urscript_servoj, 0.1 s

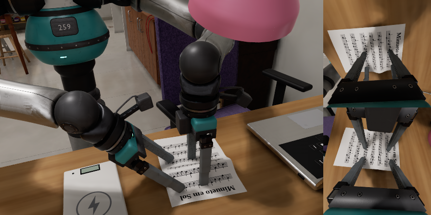R joints 70 13 -90 74 -86 42 -32, 452 161 16, 7 67 -74, 99 -10 0, 75. L joints 59 43 -61 87 67 -95 -59, 453 216 13, 0 0 -100, 99 -10 0, 68. Torso joints 153. Camera 818 40 395, -83 24 -51, 30 95 -5
servoj([1.2235, 0.2187, -1.5731, 1.2936, -1.5084, 0.7341, -0.5556]) # right
rq_move(17) # right
servoj([1.0240, 0.7419, -1.0559, 1.5152, 1.1697, -1.6650, -1.0251]) # left
rq_move(39) # left
set_torso([0.153])

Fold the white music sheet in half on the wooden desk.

servoj([1.2172, 0.2099, -1.5737, 1.2770, -1.5008, 0.7407, -0.5637]) # right
rq_move(26) # right
servoj([1.0173, 0.7428, -1.0579, 1.5140, 1.1674, -1.6556, -1.0266]) # left
rq_move(41) # left
